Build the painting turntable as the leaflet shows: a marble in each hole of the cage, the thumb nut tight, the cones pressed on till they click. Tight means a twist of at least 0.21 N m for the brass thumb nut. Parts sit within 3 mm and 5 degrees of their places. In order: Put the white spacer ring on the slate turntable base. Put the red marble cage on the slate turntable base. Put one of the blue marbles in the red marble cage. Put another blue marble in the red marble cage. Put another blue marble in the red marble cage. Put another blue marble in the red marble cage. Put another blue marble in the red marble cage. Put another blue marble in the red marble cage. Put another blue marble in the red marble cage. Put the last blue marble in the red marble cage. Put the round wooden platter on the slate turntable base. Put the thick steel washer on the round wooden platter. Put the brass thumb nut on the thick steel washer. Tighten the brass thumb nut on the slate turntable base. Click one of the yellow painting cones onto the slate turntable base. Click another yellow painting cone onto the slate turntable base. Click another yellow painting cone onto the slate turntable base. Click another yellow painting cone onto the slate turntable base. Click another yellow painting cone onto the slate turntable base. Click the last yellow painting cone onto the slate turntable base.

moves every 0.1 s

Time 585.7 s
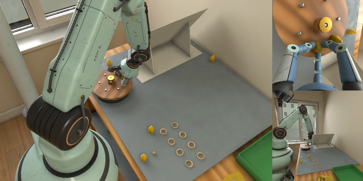C549 R479689432470591527521479595018t500485645i515508646m485510646e482552384

R500498500
hold
hold
R500501501500499499500t500518490i476487484m523486485
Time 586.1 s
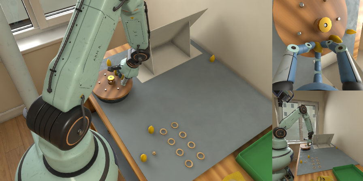C549 R479689432470591527521479595018t500484646i515508646m485510646e482552384

R500503501500498499500t500506497i491495496m509495496
Rt500499500i501500500m499500500
R501499499t500497500i502501500m497501500
R502487499t500495500i504502500m496502500
